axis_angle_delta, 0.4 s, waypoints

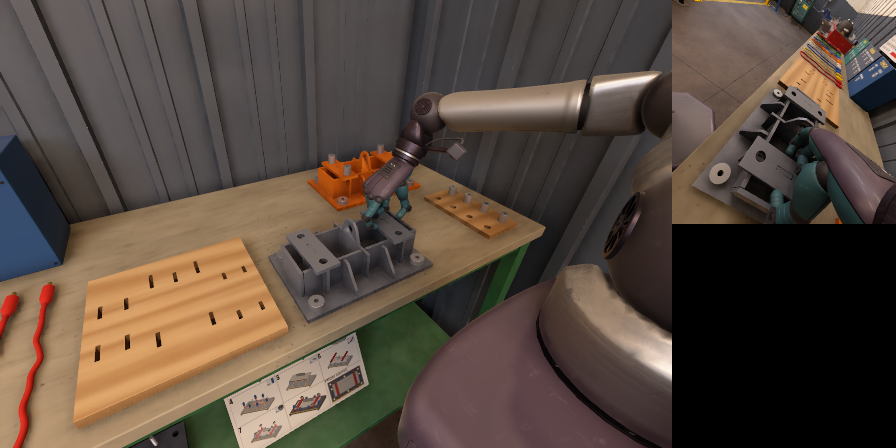R 485 -102 59, -2 -10 -99, 1 99 -10, 33, tips 16 13 110, 17 80 111, 6 44 66, -10 41 59, -22 41 53. Base. Camera 60 273 434, 71 -42 -56, -50 -87 1

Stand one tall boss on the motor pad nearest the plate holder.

position: -0.8 -4.3 2.3; rotation: 0.10 -0.04 -0.99 9.8; gripper: 1.4; thumb: 0.0 1.2 -0.4; index: 0.2 -1.7 -0.5; middle: 0.0 0.0 0.7; ring: 0.1 -0.1 0.6; little: 0.0 -0.1 0.6
base: 0.0 0.0 0.0
